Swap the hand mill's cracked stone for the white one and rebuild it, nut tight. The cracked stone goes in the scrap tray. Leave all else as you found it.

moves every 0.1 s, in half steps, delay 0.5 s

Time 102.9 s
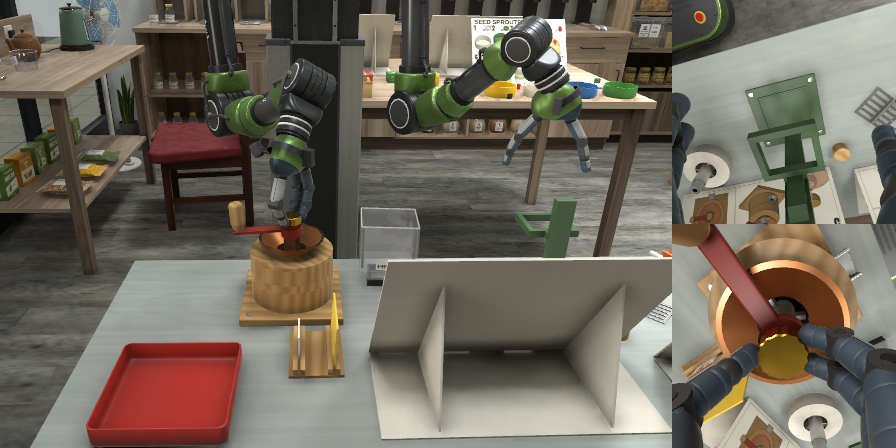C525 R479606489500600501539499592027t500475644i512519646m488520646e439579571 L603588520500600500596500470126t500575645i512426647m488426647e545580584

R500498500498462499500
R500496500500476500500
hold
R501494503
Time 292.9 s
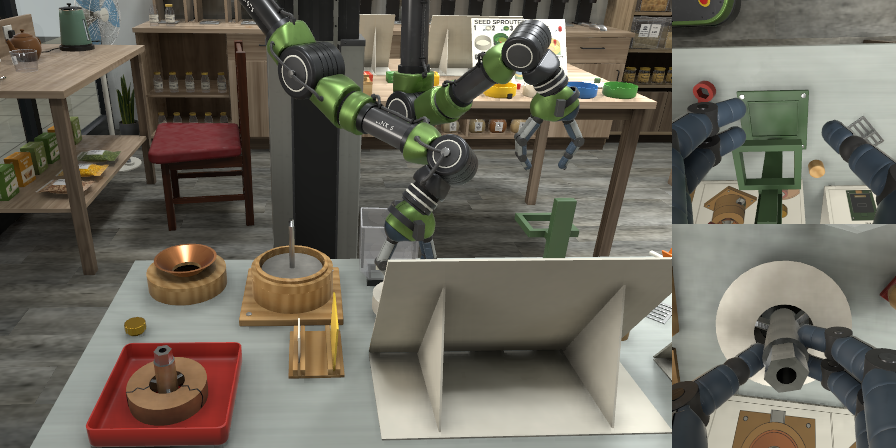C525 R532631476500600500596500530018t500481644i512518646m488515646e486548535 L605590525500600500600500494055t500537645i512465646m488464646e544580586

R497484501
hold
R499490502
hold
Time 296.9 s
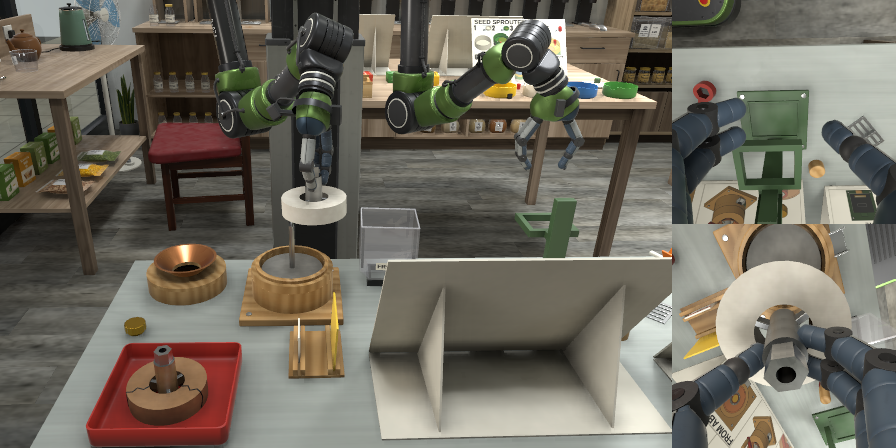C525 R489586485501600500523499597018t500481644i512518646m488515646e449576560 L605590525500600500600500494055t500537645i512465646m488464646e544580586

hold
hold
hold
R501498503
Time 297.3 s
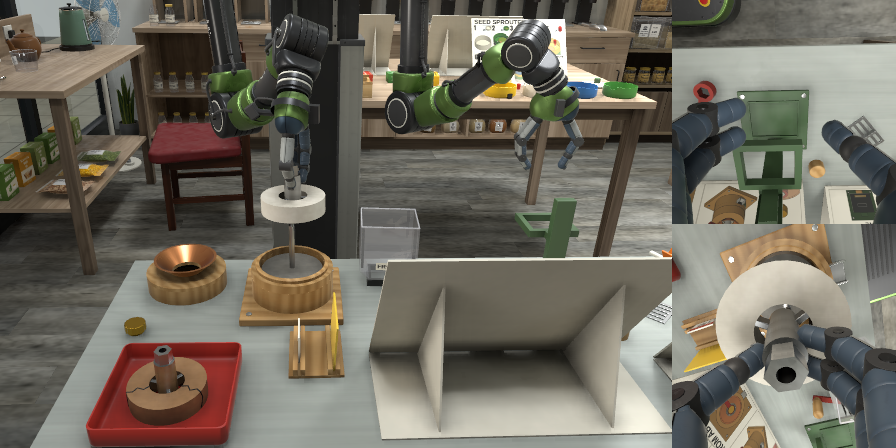C525 R480587488500600500518500598018t500481644i512518646m488515646e443578565 L604590525500600500600500494055t500537645i512465646m488464646e544580586

R501504503501500503500t500525488i500474486
R501508505
R501510505502500504500
R502510504
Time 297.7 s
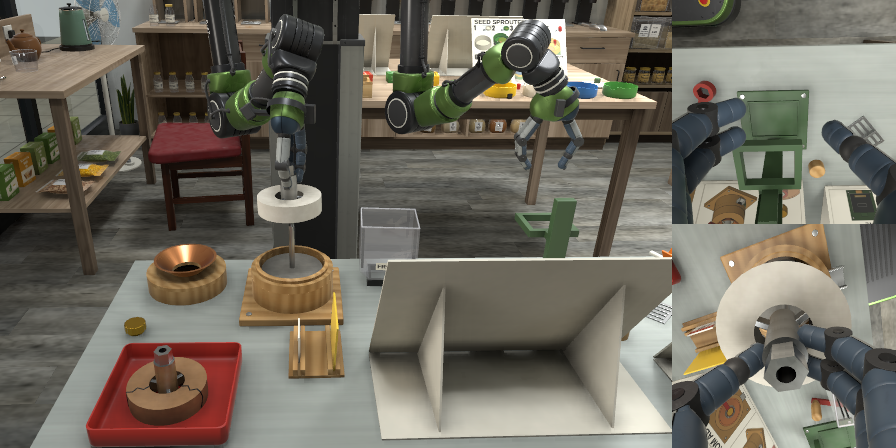C525 R479587488500600500517500599018t500481644i512518646m488515646e442578566 L605590525500600500600500494055t500537645i512465646m488464646e544580586

R502506504502500504500
hold
R501496503
hold
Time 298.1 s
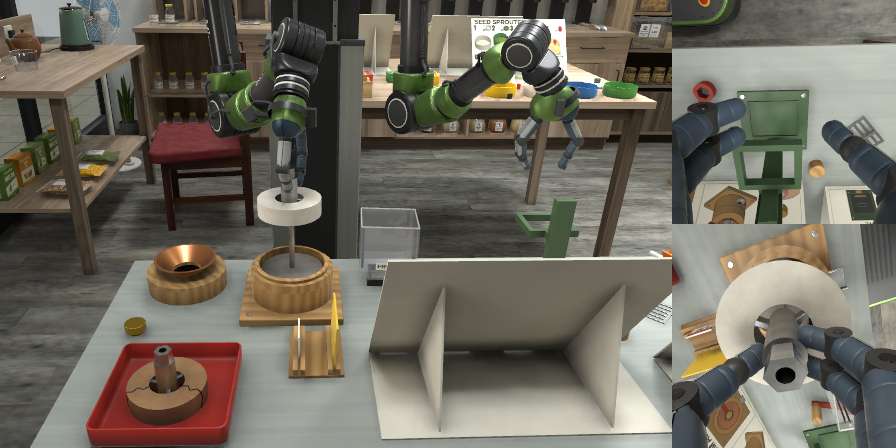C525 R479589488499600501517499598018t500481644i512517646m488515646e442578566 L605590525500600500600500494055t500537645i512465646m488464646e544580586

hold
hold
hold
R498496503
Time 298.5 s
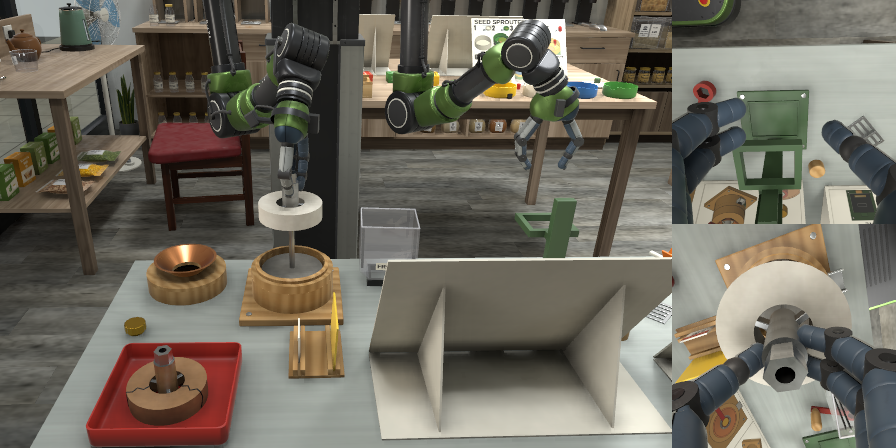C525 R480591489497600502517498598018t500481644i512517646m488515646e442578567 L605590525500600500600500494055t500537645i512465646m488464646e544580586

R498498503
R498498503
R498498503
R499498502
R499500502
R499502502
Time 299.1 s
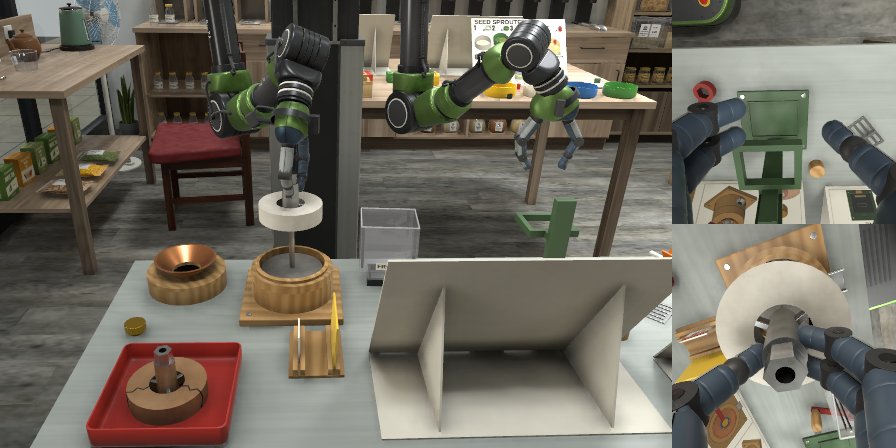C525 R480591489497600502517498598018t500481644i512517646m488515646e442578567 L605590525500600500600500494055t500537645i512465646m488464646e544580586

R498502503
R498504503
R498504503
R499504502
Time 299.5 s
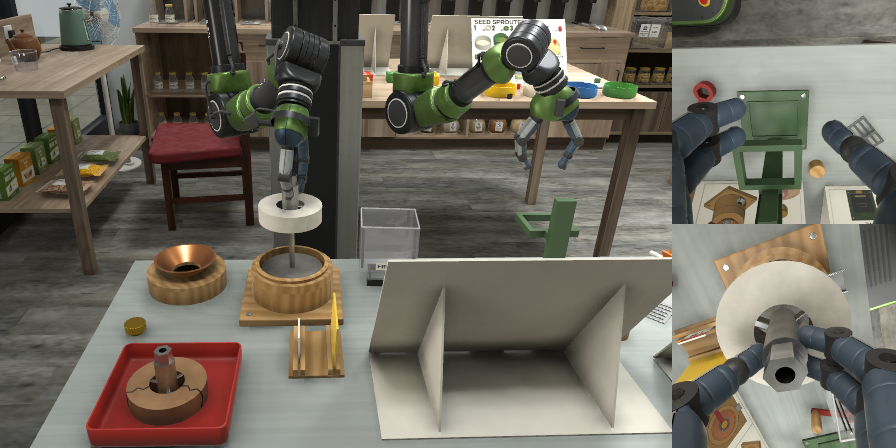C525 R479592489497600502517498598018t500481644i512517646m488515646e442578567 L605590525500600500600500494055t500537645i512465646m488464646e544580586

R499504502
R499504502
R498504503
R498504503
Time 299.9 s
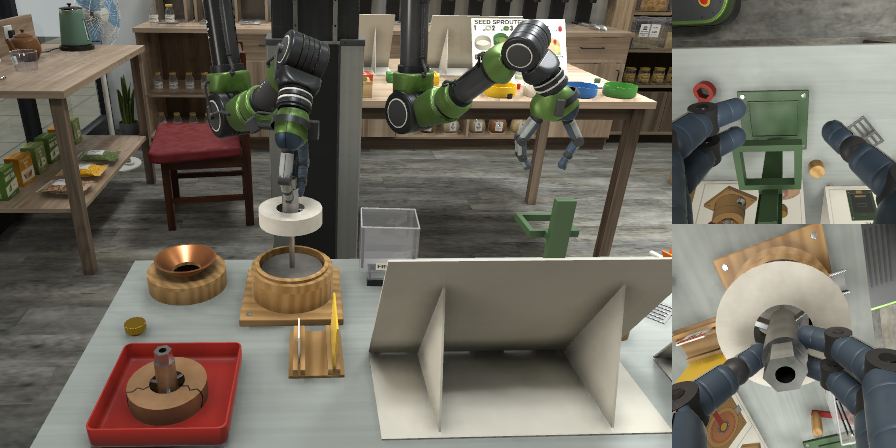C525 R479594489497600502517498598018t500481644i512517646m488515646e441579568 L605590525500600500600500494055t500537645i512465646m488464646e544580586

R498504503
hold
R499496502
hold
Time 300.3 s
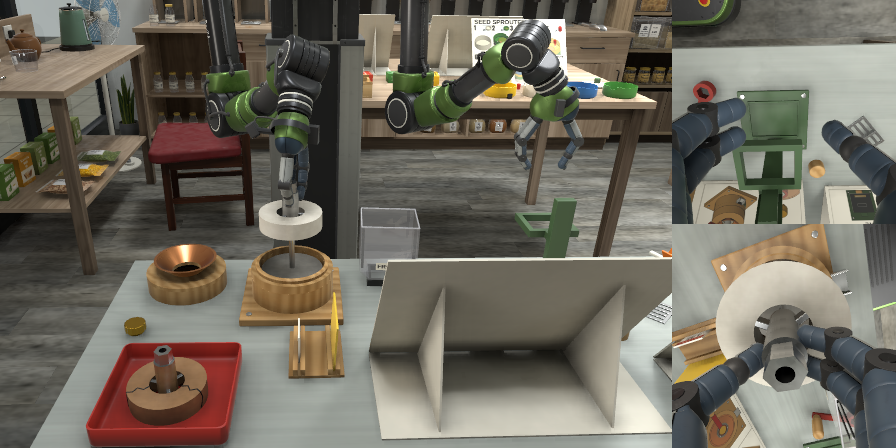C525 R479596489497600502517498598018t500481644i512517646m488515646e441579569 L605590525500600500600500494055t500537645i512465646m488464646e544580586

hold
R499496502500498500500
R499500502
R498504503500496500500
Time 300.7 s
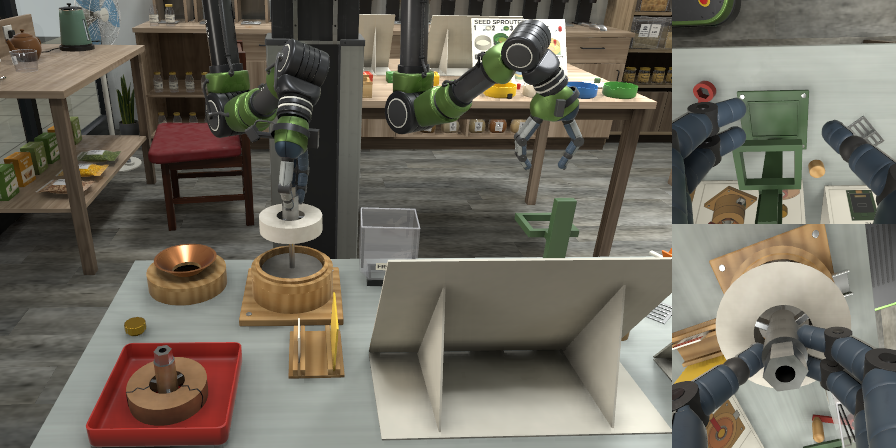C525 R479597489497600502517498598018t500481644i512517646m488514646e440579569 L605590525500600500600500494055t500537645i512465646m488464646e544580586

R498506503500494500500
R498508503
R498508503500494500500
R498508503
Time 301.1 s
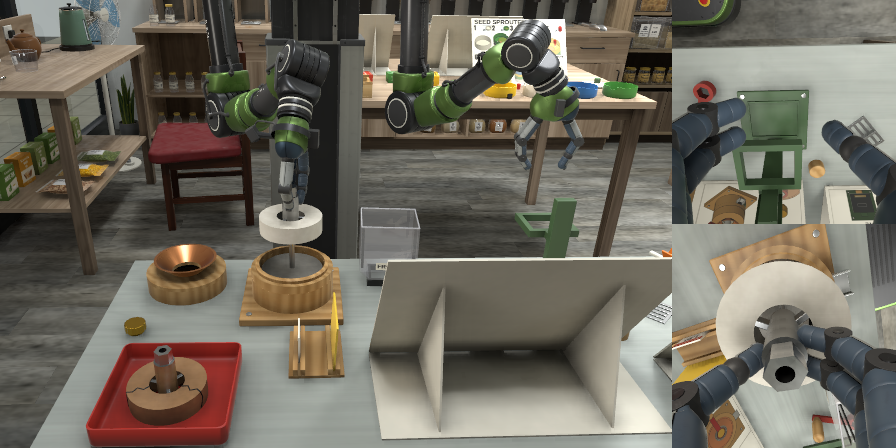C525 R479597489497600502517498599018t500481644i512517646m488514646e440579569 L605590525500600500600500494055t500537645i512465646m488464646e544580586

R498508503498494499500
R499508502
R499508502500496500500
R499508502500496500500
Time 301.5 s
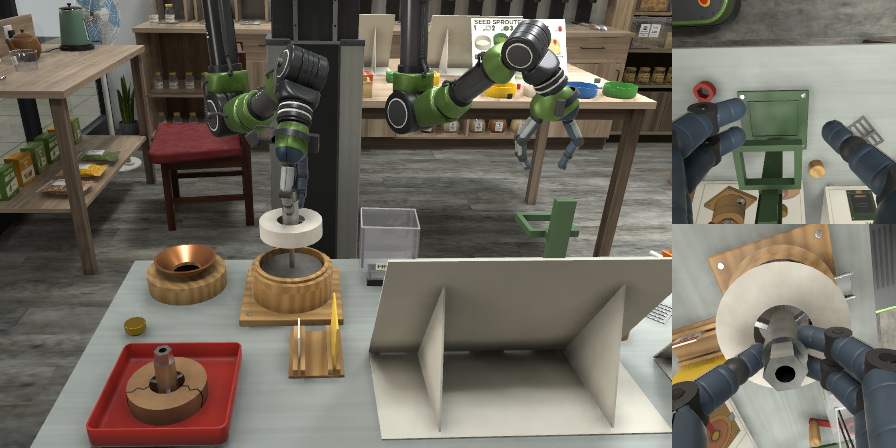C525 R479600489497600502514498599018t500481644i512517646m488514646e439579570 L605590525500600500600500494055t500537645i512465646m488464646e544580586

R501508503500494500500
R498508503500494500500
R498506503500494500500
R498506503
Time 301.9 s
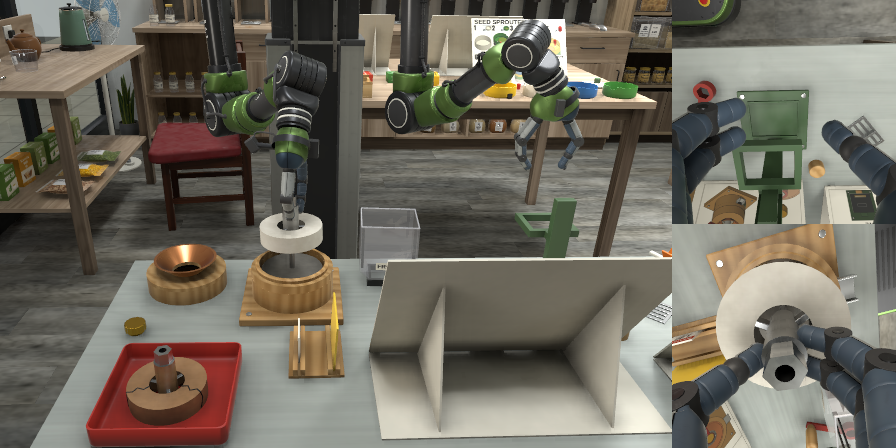C525 R479602489498600502511499599018t500481644i512517646m488514646e438579572 L605590525500600500600500494055t500537645i512465646m488464646e544580586

R498508503500496500500
R498508503500494500500
R499508502
R497508501500494500500
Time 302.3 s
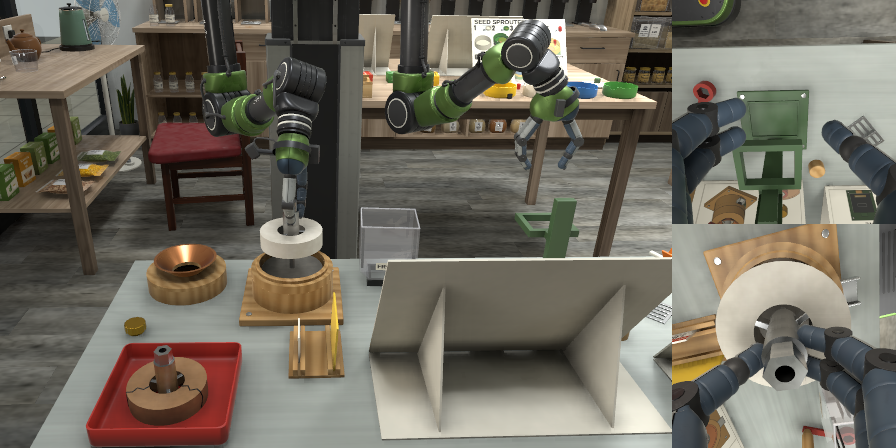C525 R480605489498600502508498600018t500481644i512517646m488514646e438579573 L605590525500600500600500494055t500537645i512465646m488464646e544580586

R497510501
R496508502497496501500
R498508503t500525489i500473486
R498508503
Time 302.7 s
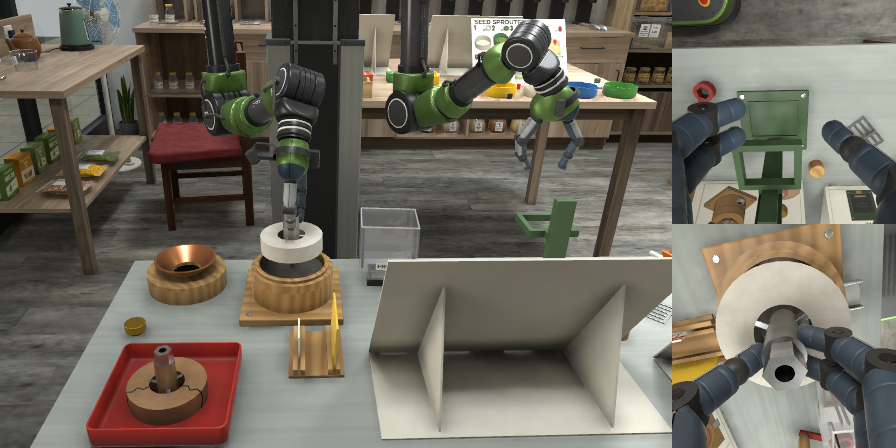C525 R480607489497600502505498600018t500481644i512517646m488514646e437580574 L605590525500600500600500494055t500537645i512465646m488464646e544580586

R498510503500500500500
R499508502
R497508501
R497508501
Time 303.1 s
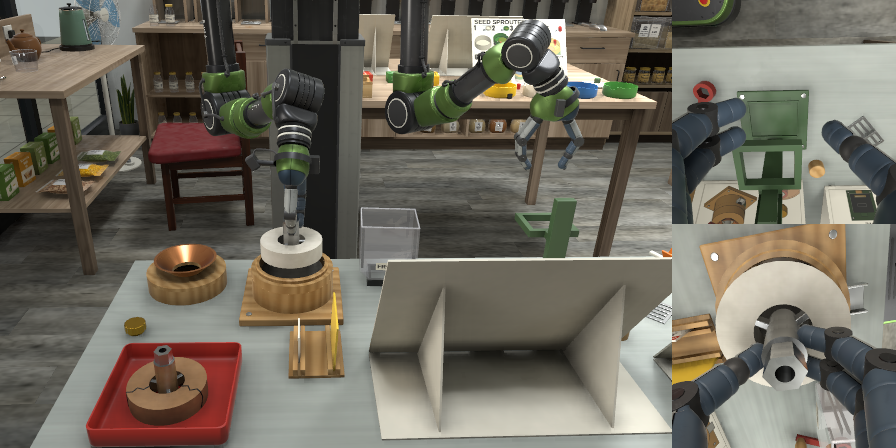C525 R480610489497600501503499600018t500481644i512517646m488514646e436580575 L605590525500600500600500494055t500537645i512465646m488464646e544580586

R497508501
R499494502
R497492501
R497494501
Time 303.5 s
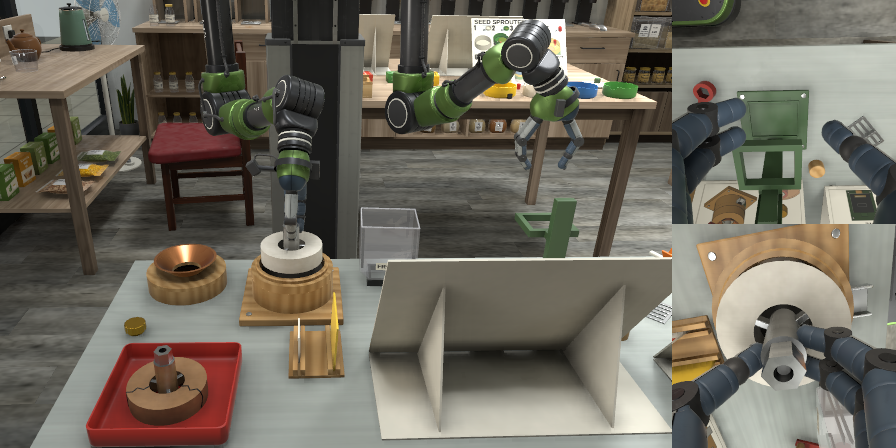C525 R480612489497600501502499600018t500481644i512517646m488514646e436580575 L605590525500600500600500494055t500537645i512465646m488464646e544580586

hold
hold
hold
hold
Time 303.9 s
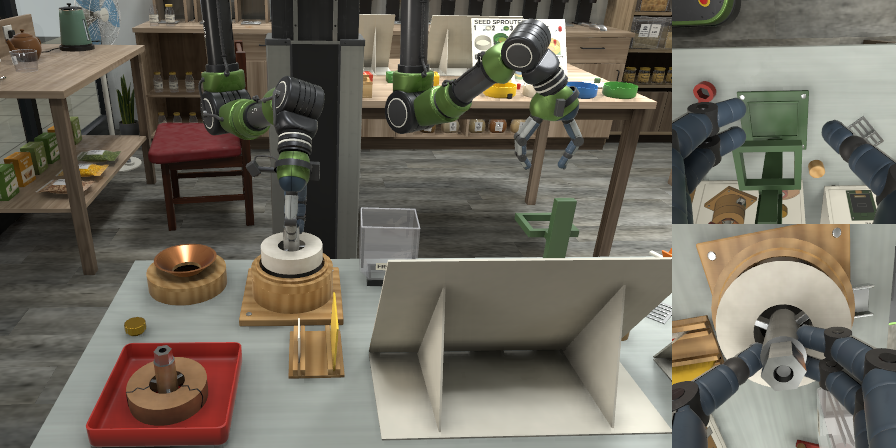C525 R480612489497600501502499600018t500481644i512517646m488514645e436580575 L605590526500600500600500494055t500537645i512465646m488464646e544580586

Rm500481491
R499496502
R499500502
R499502502
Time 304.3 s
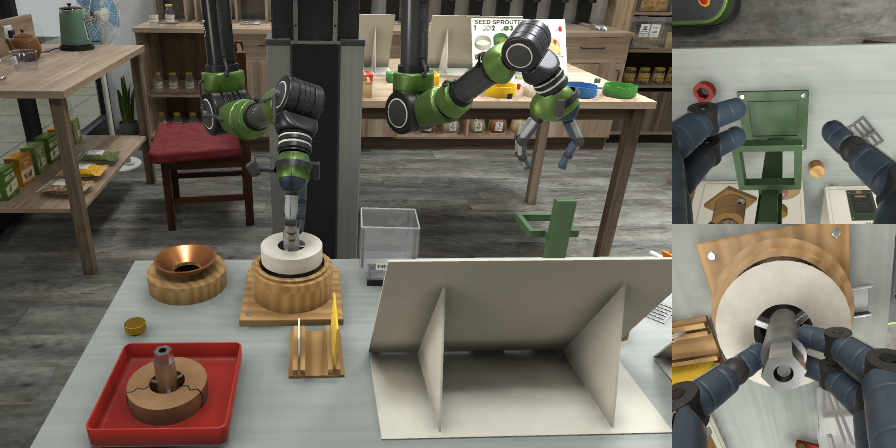C525 R480612489497600501502499600018t500481644i512517646m488514645e436580575 L605590525500600500600500494055t500537645i512465646m488464646e544580586

R496504502
R498500503
R498500503
R498502503
R498502503
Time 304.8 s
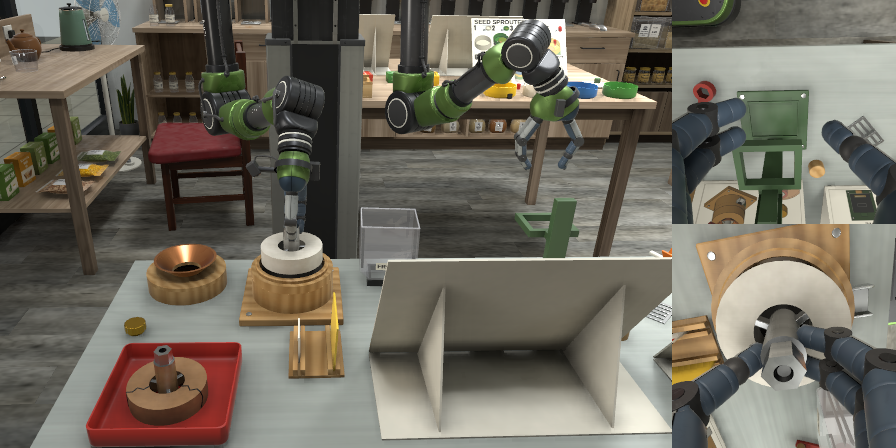C525 R480613489497600501502499600018t500480644i512517646m488514645e436580575 L605590525500600500600500494055t500537645i512465646m488464646e544580586

R498502503
R498502503
R499502502
R497502501
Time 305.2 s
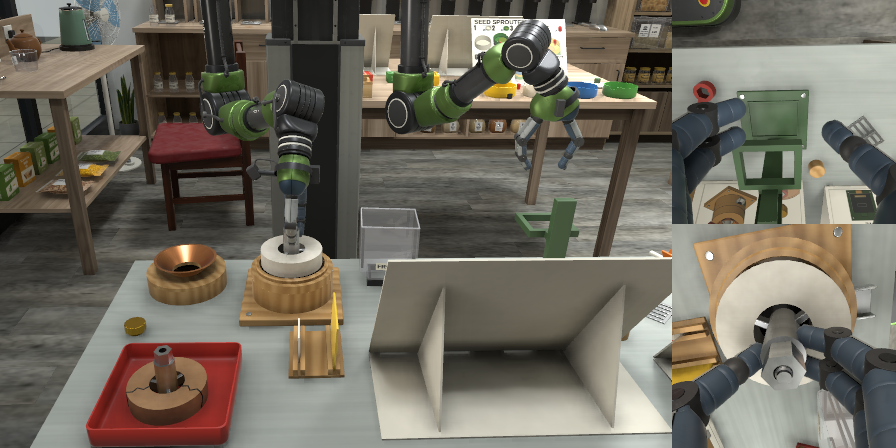C525 R480614489497600501502499600018t500480644i512517646m488513645e436580576 L605590525500600500600500494055t500537645i512465646m488464646e544580586

R497502501
R496502502
R496502502
R496506502
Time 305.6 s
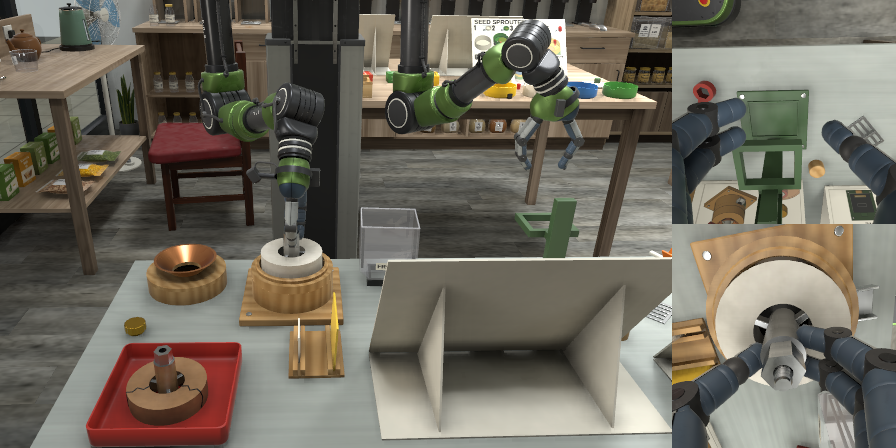C525 R480616489497600501502499600018t500480644i512517646m488513645e435580576 L605590525500600500600500494055t500537645i512465646m488464646e544580586

R498508503
R499494502
hold
R497494501
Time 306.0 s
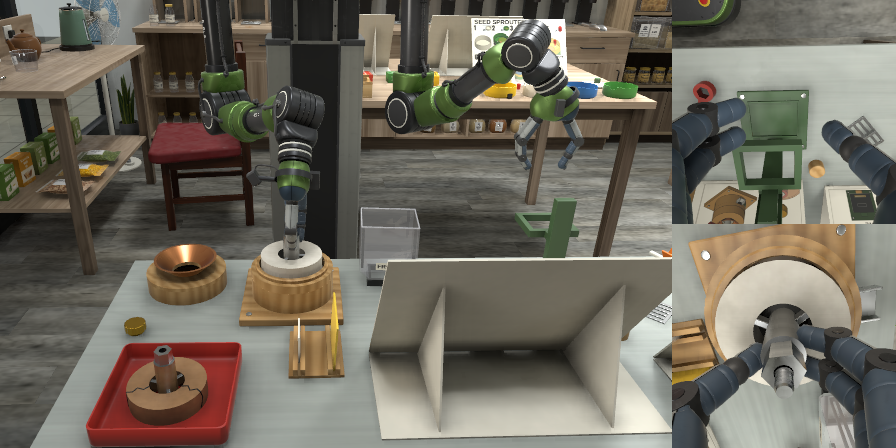C525 R480617489497600501502499600018t500481644i512517646m488513645e435580577 L605590525500600500600500494055t500537645i512465646m488464646e544580586

hold
hold
hold
R496496502
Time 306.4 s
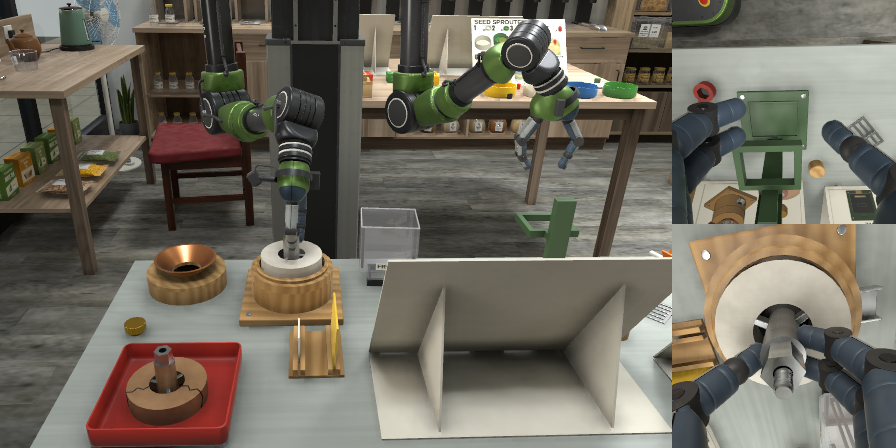C525 R480617489497600501502499600017t500480644i512517645m488513645e435580576 L605590526500600500600500494055t500537645i512465646m488464646e544580586

R498498503
R498500503m500482492
R498502503
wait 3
R498504503t500520492i500480491m500487495
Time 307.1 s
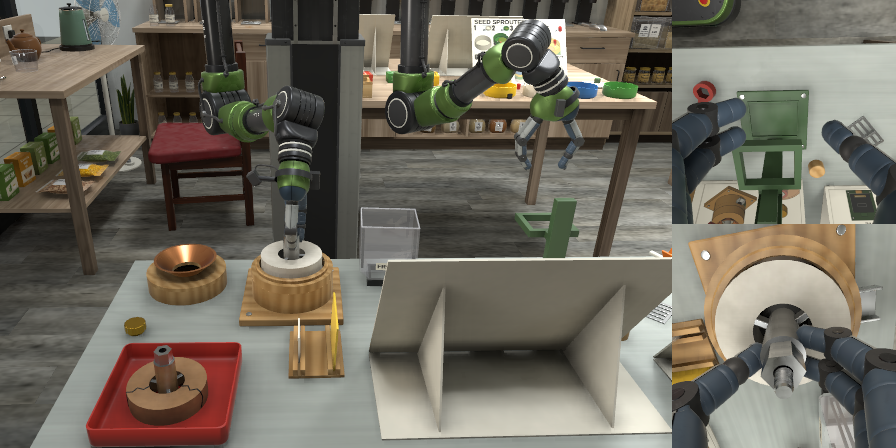C525 R480617489497600501502499600017t500480644i512517645m488513645e435580577 L605590525500600500600500494055t500537645i512465646m488464646e544580586

Rt500507498i500493498m500495499
Rt500499500i500501500m500501500
Rt500498500i500502500m500502500
Rt500497500i500503500m500503500
Rt500497500i500504500m500504500
Rt500487500i500513500m500517500
Rt500484501i500515501m500519501
Rt500489501
hold
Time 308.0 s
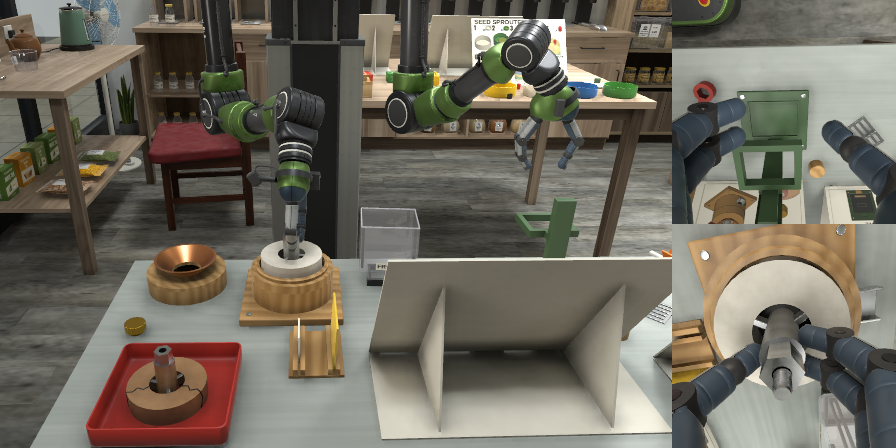C525 R480617489497600501502499600022t500477645i512519646m488515645e435580577 L605590525500600500600500494055t500537645i512465646m488464646e544580586

Ri500503500
Rm500502500
R499496502t500499500i500503500m500503500
R500484500
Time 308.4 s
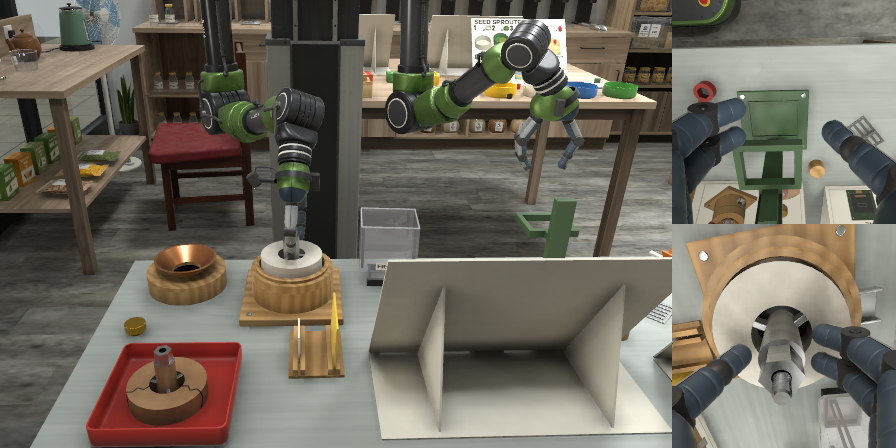C525 R480618489497600501502499600049t500465645i512531646m488530646e435580577 L604590525500600500600500494055t500537645i512465646m488464646e544580586

R500470500t500496500i500504500m500504500
R500452500t500495500i500505500m500505500
R500438500t500496500i500504500m500504500
R500430500t500492500i500508500m500508500
R502430501i500507500m500507500
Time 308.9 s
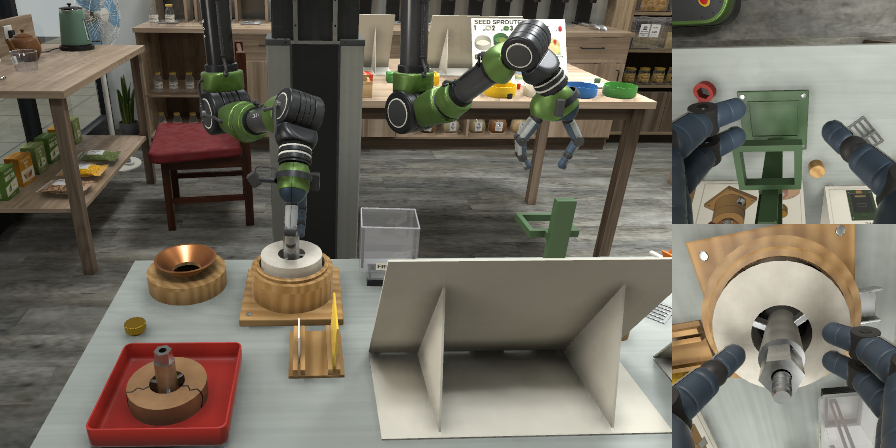C525 R480617489497600501502499600057t500462646i512536647m488536646e435580577 L605590525500600500600500494055t500537645i512465646m488464646e544580586

R502450501
R499474502
hold
hold
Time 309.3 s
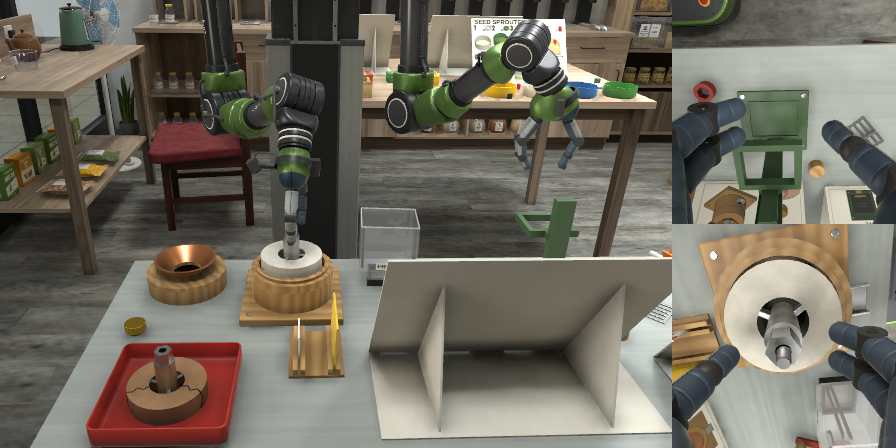C525 R480609489497600501502499600066t500458646i512541647m488541646e436580575 L605590525500600500600500494055t500537645i512465646m488464646e544580586

R499498502
hold
R491496504499502497500t500497500i500504500m500504500
R477490507499506495500
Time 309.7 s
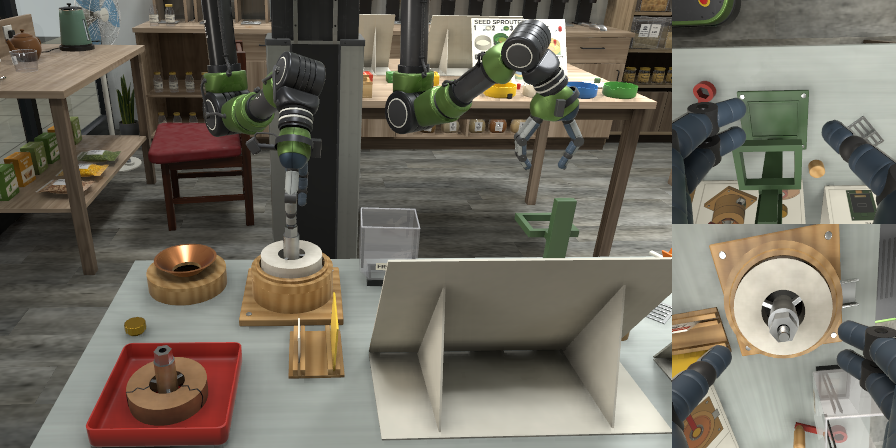C525 R480602489497600501502499600078t500452646i512547647m488547646e438579572 L605590525500600500600500494055t500537645i512465646m488464646e544580586

R458484512497514493500t500492500i500508500m500508500
R437480518498522496500t500492500i500508500m500508500
R424480522498528499500t500492500i500507500m500507500
R417484522500530500500t500491500i500509500m500509500
R415490521500528500500
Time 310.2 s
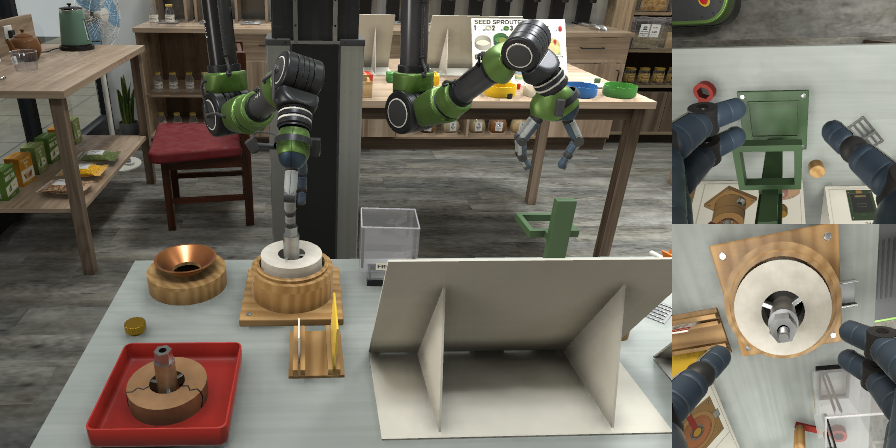C525 R480601489498600501503499600081t500451646i512548647m488548647e438579572 L605590525500600500600500494055t500537645i512465646m488464646e544580586

R415496521500526500500t500491500i500510500m500510500
R415502521500524500500
R413510520499520502500t500491500i500508500m500508500
R414516518499518502500t500493500i500506500m500506500
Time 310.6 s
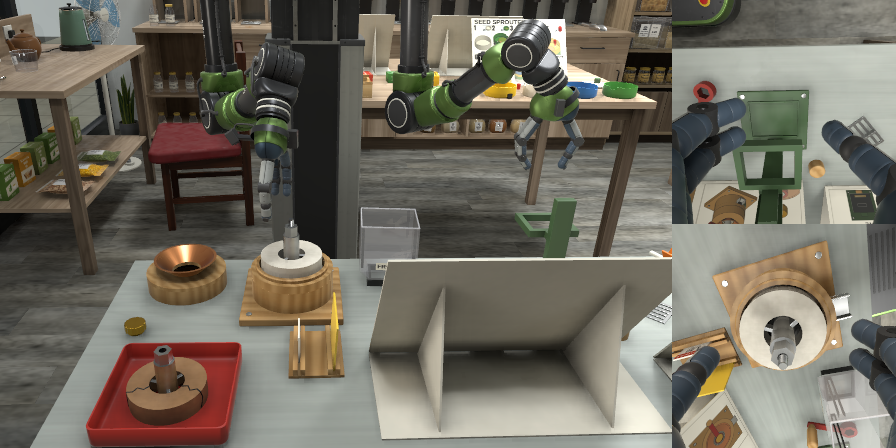C525 R469598491500600500516500599098t500442646i512557647m488557647e435580577 L604590525500600500600500494055t500537645i512465646m488464646e544580586

R415524516501518503500t500493499i500507499m500507499
R416530515502518501500t500494498i500507498m500507498
R416536515500518500500t500494497i500506497m500506497
R421540515499518502500t500493496i500506496m500507496
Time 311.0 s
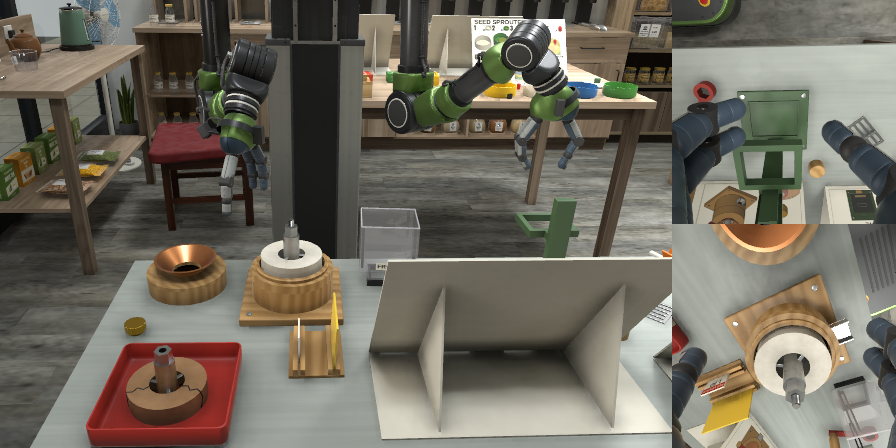C525 R455598495501600500531500595118t500432646i512567647m488567647e431580583 L604590525500600500600500494055t500537645i512465646m488464646e544580586

R422546516499516502500i500505497m500505497
R435556514499516502500t500496498i500505498m500504498
R452568513499516502500i500503499
R471574508499516502500
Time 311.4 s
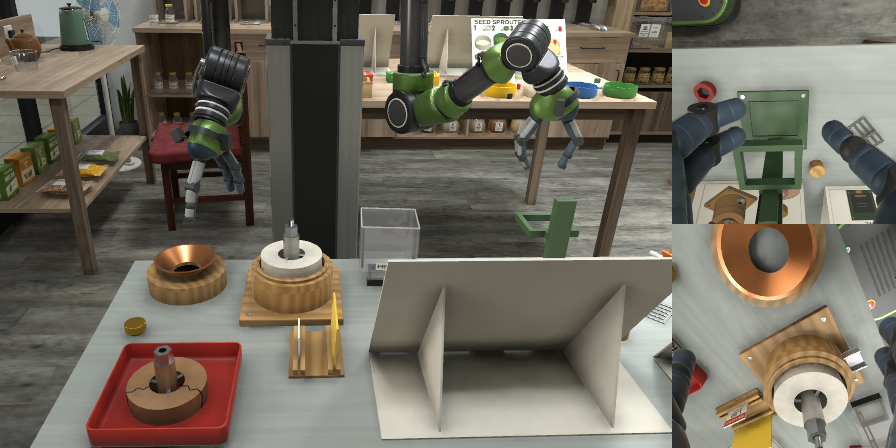C525 R440602497501600500540499591126t500424645i512576646m488576646e430580590 L604590525500600500600500494055t500537645i512465646m488464646e544580586

R487572506499512502500
R494560506
R498544503500504500500
R498526503
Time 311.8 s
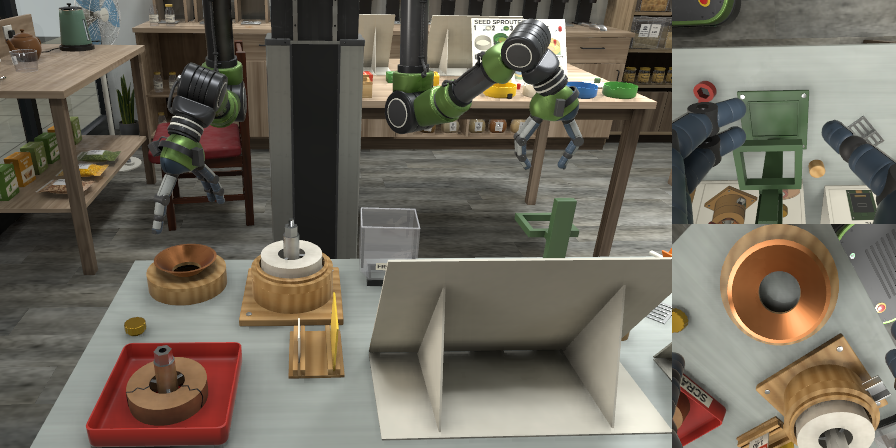C525 R428611499501600500549499587126t500417641i512582642m488581642e431579597 L604590525500600500600500494055t500537645i512465646m488464646e544580586

hold
R499504502
hold
hold
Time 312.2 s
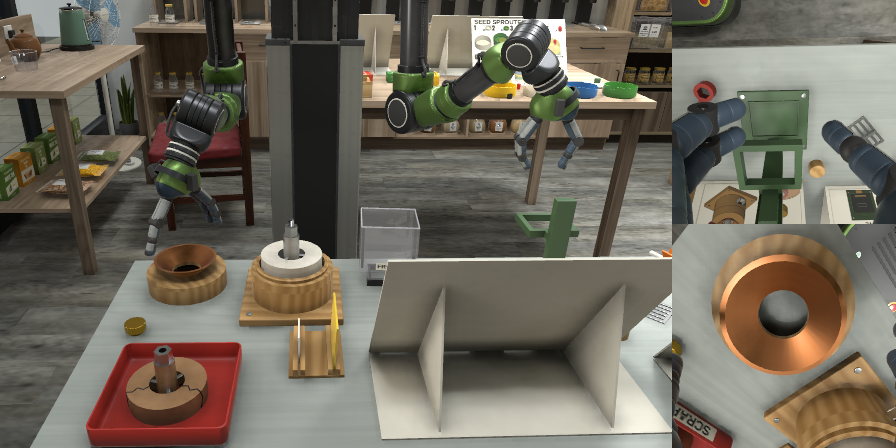C525 R426622500500600500555500584126t500417641i512582642m488582642e431578600 L604590525500600500600500494055t500537645i512465646m488464646e544580586

hold
R499502502
R499506502
R499510502
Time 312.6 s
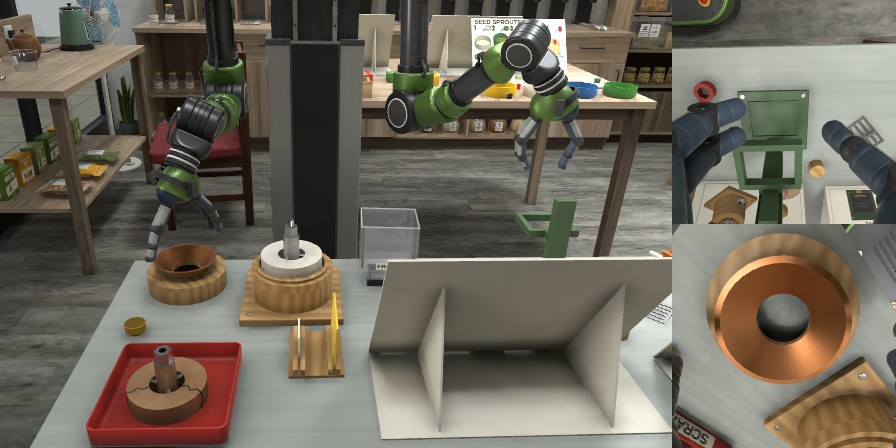C525 R425625500500600500555500583126t500417641i512582642m488582642e431578600 L604590525500600500600500494055t500537645i512465646m488464646e544580586

R499514502497500501500t500501500i500499500m500499500
R499514502
R499514502
R499512502
R499514502
R499514502
